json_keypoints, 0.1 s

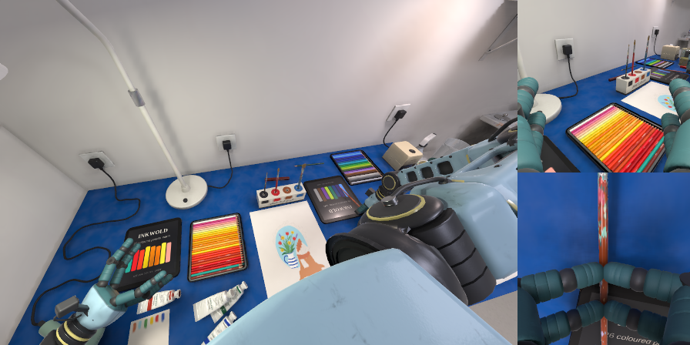R 143 -591 14, -1 0 -100, 13 99 0, 0, tips 19 -7 108, 19 7 108, -19 7 108, -19 -7 108. L 366 117 193, 38 -93 0, -93 -38 0, 112, tips 19 66 131, 19 -66 131, -19 -66 131, -19 66 131. Base. Head -34 49. Camera 115 -45 657, 54 -37 -75, -56 -83 0
{"right": {"points": [144.3, -591.1, 133.8, 141.8, -600.8, 13.8, 144.4, -581.0, 13.8], "thumb": [18.6, -6.9, 108.1], "index": [18.6, 6.9, 108.2], "middle": [-18.6, 6.8, 108.1], "ring": [-18.6, -6.8, 108.1]}, "left": {"points": [320.7, 228.0, 193.6, 304.7, 92.1, 193.0, 426.8, 141.5, 193.2], "thumb": [18.6, 66.0, 131.1], "index": [18.6, -66.1, 131.0], "middle": [-18.6, -66.1, 131.1], "ring": [-18.6, 66.1, 131.1]}, "base": [0.0, 0.0, 0.000], "head": [-0.599, 0.852]}

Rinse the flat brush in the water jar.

{"right": {"points": [137.1, -588.8, 133.0, 134.7, -599.0, 13.1, 136.2, -579.1, 13.0], "thumb": [18.6, -5.9, 107.3], "index": [18.6, 4.8, 106.9], "middle": [-18.6, 5.0, 106.7], "ring": [-18.6, -5.4, 106.6]}, "left": {"points": [320.8, 228.0, 193.5, 304.9, 92.0, 193.0, 426.9, 141.5, 193.1]}, "base": [-0.1, -0.1, 0.000]}
